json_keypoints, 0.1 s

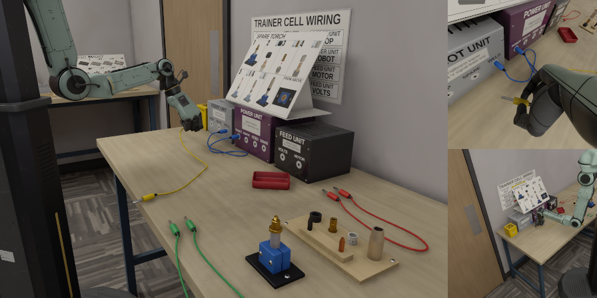R 480 -280 67, 40 14 -91, -41 -86 -31, 2, tips 22 39 128, 25 67 130, 8 55 76, -14 52 68. Base. Camera -764 -786 430, 91 27 -32, 28 -96 -1
{"arm": {"points": [432.0, -296.0, 175.4, 484.9, -270.1, 70.3, 475.6, -289.3, 63.3], "thumb": [22.3, 39.2, 128.2], "index": [24.8, 67.0, 129.9], "middle": [8.1, 54.5, 75.7], "ring": [-13.6, 51.8, 67.6]}, "base": [0.0, 0.0, 0.000]}

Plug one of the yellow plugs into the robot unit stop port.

{"arm": {"points": [477.0, -281.1, 165.5, 532.8, -269.3, 59.4, 521.8, -285.5, 53.8], "thumb": [24.2, 55.0, 120.2], "index": [27.6, 53.1, 122.0], "middle": [8.1, 54.6, 75.7], "ring": [-13.6, 51.9, 67.7]}, "base": [0.1, 0.0, 0.000]}
